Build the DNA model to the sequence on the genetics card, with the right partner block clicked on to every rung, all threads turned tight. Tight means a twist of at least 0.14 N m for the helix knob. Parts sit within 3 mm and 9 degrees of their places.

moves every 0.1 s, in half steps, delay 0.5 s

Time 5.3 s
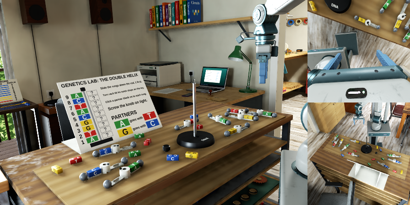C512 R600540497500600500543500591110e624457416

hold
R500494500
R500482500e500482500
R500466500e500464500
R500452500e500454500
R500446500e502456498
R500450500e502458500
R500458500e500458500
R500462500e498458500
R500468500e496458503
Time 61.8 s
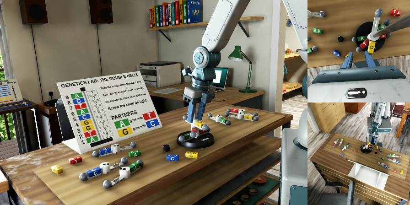C512 R529572478482597518571500571036e577445429

R475516479498476502500
R486510490500486500500
R493504493
R497502496500498500500
hold
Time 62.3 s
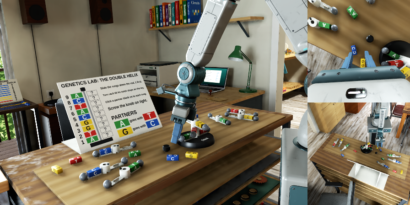C512 R513583464475597506523500597036e569451439

hold
hold
R504516497
R507532495500498500500
R506546497
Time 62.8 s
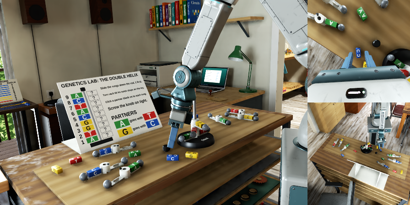C512 R511585462475597505517500599036e567452440

R502550500
R500544500
R500530500
R500514500
hold
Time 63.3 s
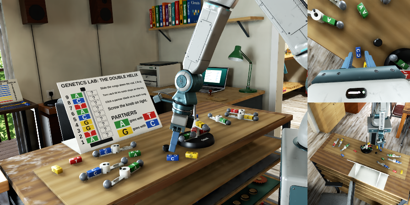C512 R512590461475597504516500599036e564455444

hold
R500500500500500500464
hold
hold
hold
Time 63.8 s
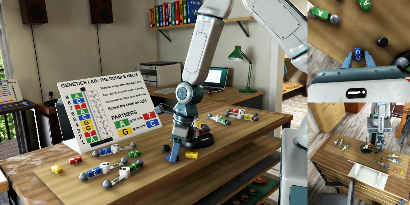C512 R512597461475597504516500599036e560459448

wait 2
R500484500
R498466500500496500500
R487452506500482500500
R472450516500464500500e527484502
R454460533500438500500e517502534
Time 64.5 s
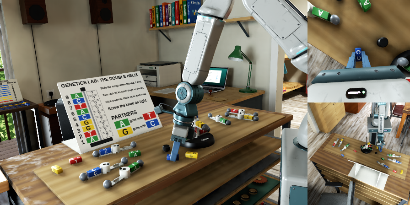C512 R512597461475597504516500599017e560459448

R446472542500416498500
R450476558500404498500
R464472570500402500500
R488468581500404500500
R509466590500406500500
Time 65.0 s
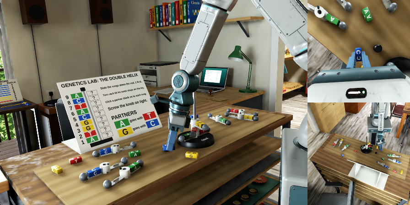C512 R506587465474597498490500599017e566455449

R534466594500408500500
R554468593500412498500
R577470586500416498500
R592474575500422498500
R598478560500434500500
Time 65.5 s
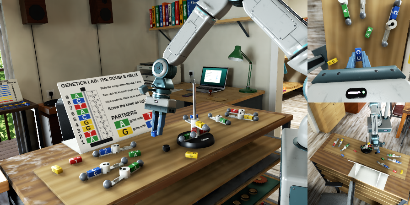C512 R499579483486597479417500555017e569464469

R592482545500444500500
R571488530500458498500
R551492519500472498500
R532494510500484498500
R519496505500490500500
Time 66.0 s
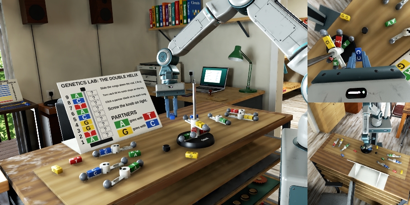C512 R519571505504597475401500486017e581466481

R508498503
hold
hold
hold
hold
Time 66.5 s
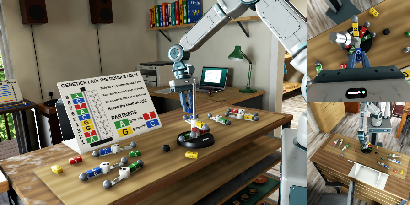C512 R532569510510597476408500462017e587464481

R500510500498500498500
R500522500496502499500e487512508
R500534500496502499500e486516512
R500536498
R500532500
R500524500
R500518500
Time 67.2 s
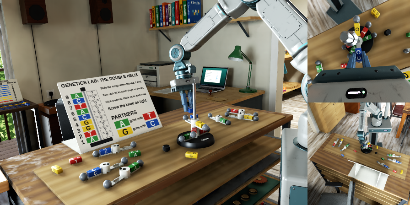C512 R532570510511596475408500461017e586465482

R500514500
R500508500
hold
hold
R500500500500500500500
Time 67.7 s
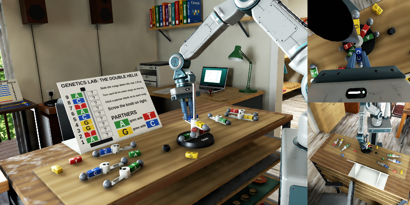C512 R532578510511596474407500462017e584469485

hold
hold
hold
R500500500500500500519
hold
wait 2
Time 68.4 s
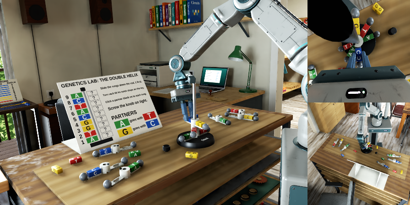C512 R532579510511596473407500462017e584469485

R498494502
R497482508500502500500
R503468518500508500500
R518456528500522500500
R542456538500542500500
R570472548502566500500
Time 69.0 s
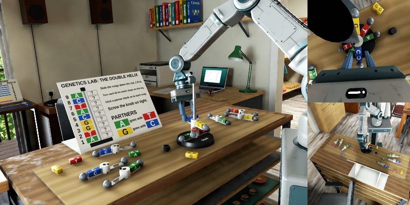C512 R532579510511596473407500462036e584469485

R591492553502584500500
R599508556502592502500
R599516558502592502500
R598522558500592500500
R596522559500594500500
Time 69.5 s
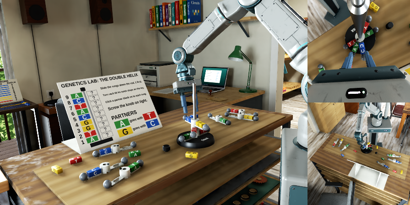C512 R538570517505596472401500484036e592464484

R596524559502594500500
R596522559502592500500
R596522559500592500500
R596522561500592500500
R596522559502594500500
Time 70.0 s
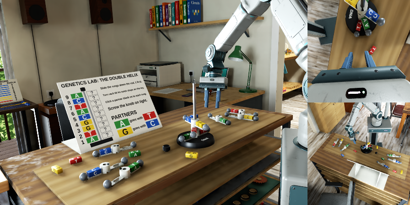C512 R563573532483596478422500563036e606461484

R593522557502590498500
R587520554500584498500
R574518548500572500500
R556512534502554500500
R538508523502538500500
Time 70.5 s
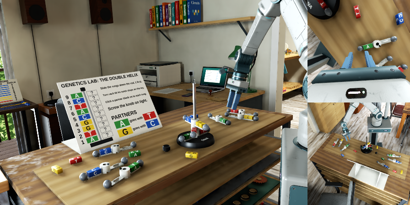C512 R589579548473596499497501600036e614462485

R522506515500524500500
R513504508500514500500
R507500503
hold
hold
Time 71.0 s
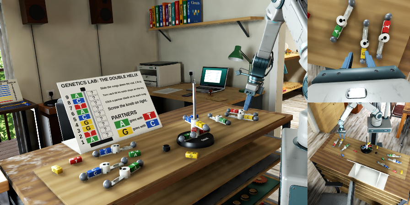C512 R608584560478596515559500581036e616465488

hold
R498514498500500498500
R497530496
R498544498
R500548500
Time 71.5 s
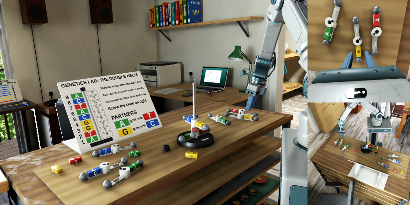C512 R611585562480596517566500575036e616466489

R500540500e499522520
R500528498
hold
R500504500
hold
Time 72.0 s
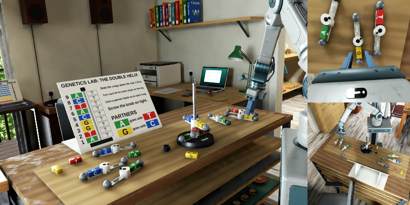C512 R610593562481597517566500575036e616470493

R500500500500500500464
hold
hold
hold
hold
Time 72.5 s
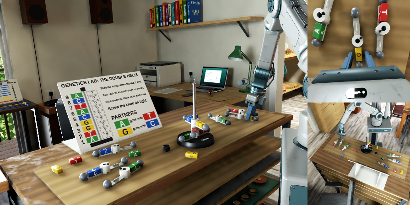C512 R610596562481597517566500575036e616472495

hold
R500484500
R497464496
R484440484500498500500
R465426469
R442420448500496500500
R425422428500494500500
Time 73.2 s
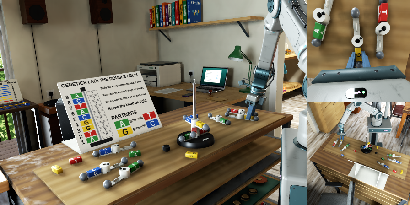C512 R610596561481597517566500575017e616471494

R418422421498492500500
R418420421498492500500
R418418423498492500500
R418416423498492500500
R418416423500494502500
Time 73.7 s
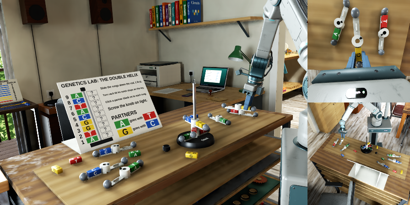C512 R601579553480597517564499577017e609457479

R418416425500494502500
R418416423498492500500
R418418425498492500500
R425424432498494500500
R437432441500494500500
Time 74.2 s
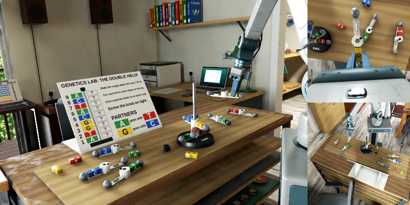C512 R580557533480597515559500581017e604443453

R451450457
R465466469498496500500
R477478481
R486486490
R495494495
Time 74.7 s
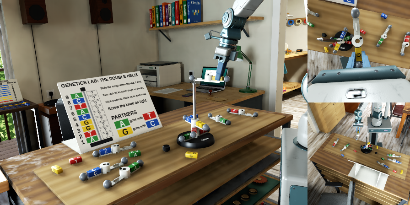C512 R559536513479597514554500584017e607438434

hold
R500500500
hold
hold
R492502487
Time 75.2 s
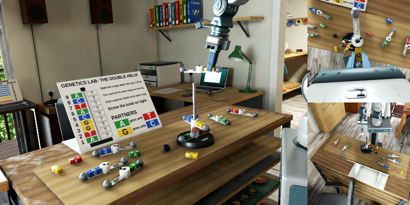C512 R552529507478597513552500585017e609438430

R482502474
R475502465
R474504461
R476508463
R477512467
R485520480
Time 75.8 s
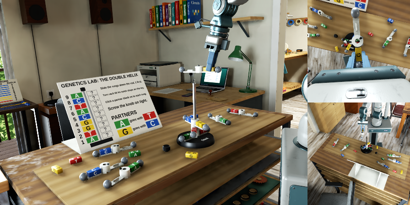C512 R551529504478597513552500585017e609438429

R495528493
R500530500
R500528500
R500526500
R500522500
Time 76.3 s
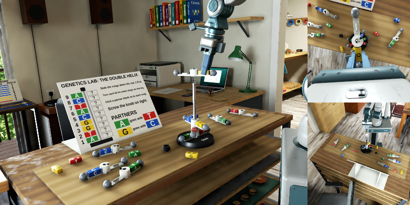C512 R545532496479597513552500585017e609438427

R500514500
hold
hold
hold
R500520500
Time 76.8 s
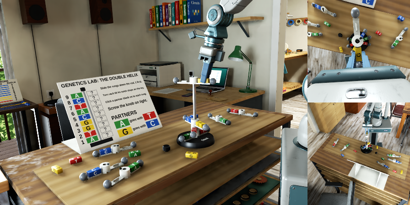C512 R545540496478597513552500586017e607438430

R500546500
R498578502
R498600502
R498604502
R498594502502500500500
R498570502
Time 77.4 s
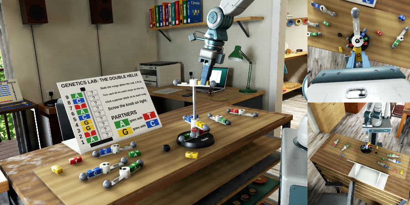C512 R545543496478597513552500586017e605438432

R498550502
R498530502
R498520502
hold
R498502502
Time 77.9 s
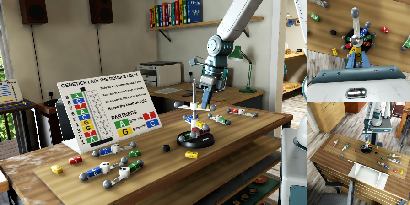C512 R545567496478597513552500586017e594443446

hold
hold
R500500500
hold
hold
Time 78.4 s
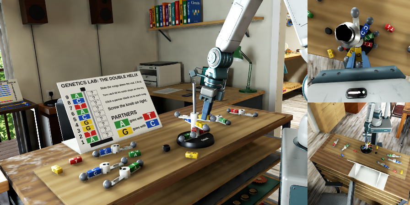C512 R545573496478597514552500586017e592444449

hold
R498500500500500500519
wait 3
R504494499
R508482497
R514468500500502500500
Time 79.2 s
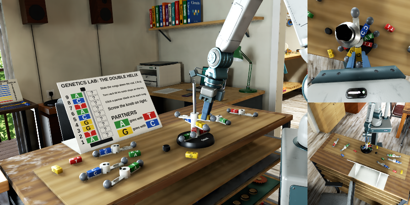C512 R545573496478597514552500585036e592444449

R524458513500510500500
R534460537498524500500
R541476571498540500500
R539496599500556500500
R529512615500568500500
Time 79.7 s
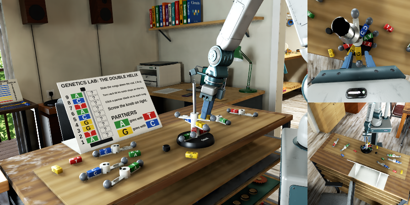C512 R546570495478597514552500585036e595443446

R515522617500576500500
R503530615502580500500
R490532613502582500500
R484532610502582500500
R482532610502584500500
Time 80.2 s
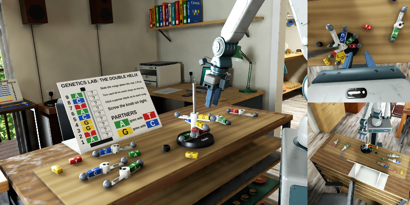C512 R555565515485597520582500558036e593444450

R480532610502584500500
R478532610502582500500
R478530610502582502500
R479530606502580502500
R482526596502572500500
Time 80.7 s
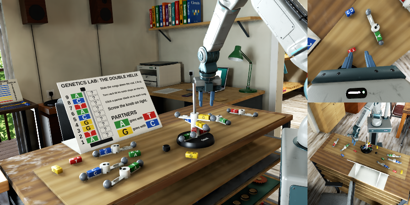C512 R554574545504597525599500487036e570460464

R485524577500558500500
R490516556502542502500
R494510539502528502500
R496506525502518500500
R496504515500512500500
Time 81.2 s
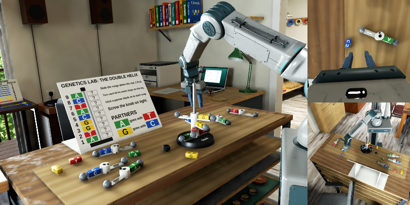C512 R548582573520597516565499424036e554492483

hold
hold
R500500500
hold
hold
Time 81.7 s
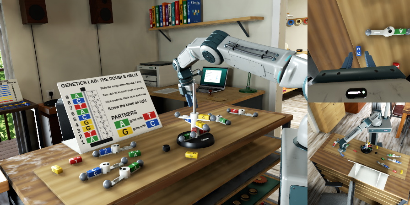C512 R546585582524596511543499410036e557508494

hold
R500516498
R500532498
R500548498
R500550500
R502542502
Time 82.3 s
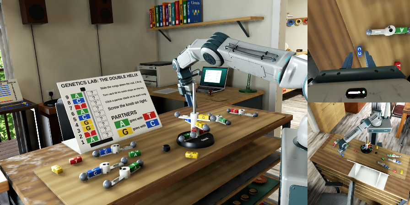C512 R546585583524597511542499409036e558508494

R500530500
R500514500502500502500
hold
hold
hold
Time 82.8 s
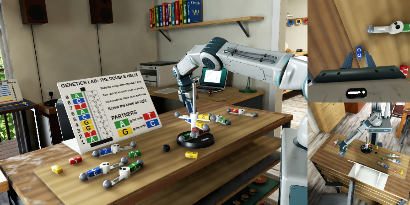C512 R547596582524597510542499409036e557514495

R500500500500500500464
hold
hold
hold
hold
